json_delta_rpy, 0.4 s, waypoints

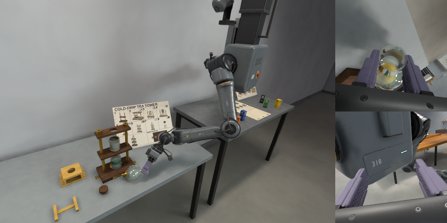R 227 -136 530, -71 70 10, 70 71 4, 81. L 177 675 56, 6 69 -72, -49 65 58, 41. Base. Camera -353 1162 757, 57 -70 -42, -76 -65 5

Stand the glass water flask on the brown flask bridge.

{"right": {"position": {"x": 0.0, "y": 0.1, "z": -0.1}}, "left": {"position": {"x": 0.8, "y": 0.5, "z": 46.0}, "rotation": {"roll": 0.2, "pitch": -0.1, "yaw": 0.0}, "grip": 0.01}, "base": {"forward": 0.1, "left": 0.0, "turn_left": 0.0}}
